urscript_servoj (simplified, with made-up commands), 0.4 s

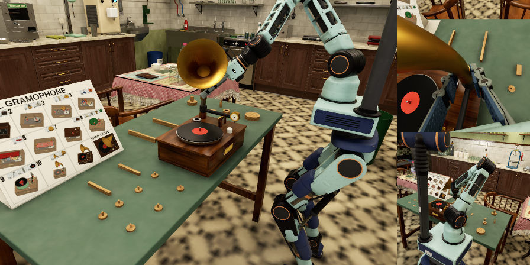R joints 24 38 69 130 -119 39 109, 515 282 208, 66 30 -69, 40 -92 -1, 28. Torso joints 350. Base. Camera -4 1244 530, 45 -79 -42, -86 -50 3
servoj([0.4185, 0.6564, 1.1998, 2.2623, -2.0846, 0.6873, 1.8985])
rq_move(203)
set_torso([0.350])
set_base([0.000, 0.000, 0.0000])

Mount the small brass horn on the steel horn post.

servoj([0.4121, 0.6799, 1.1908, 2.2686, -2.1185, 0.7039, 1.9192])
rq_move(254)
